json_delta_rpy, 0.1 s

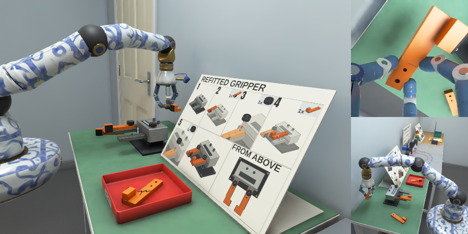R 661 70 966, 1 0 -100, -98 -22 0, 29, tips 0 -24 147, 19 12 145, -18 11 146. Base. Camera 212 -821 1165, 47 85 -24, 88 -48 2

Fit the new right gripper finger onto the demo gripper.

{"arm": {"position": {"x": -19.0, "y": -16.1, "z": 3.3}, "rotation": {"roll": -0.5, "pitch": 0.1, "yaw": -9.6}, "grip": 0.10}}
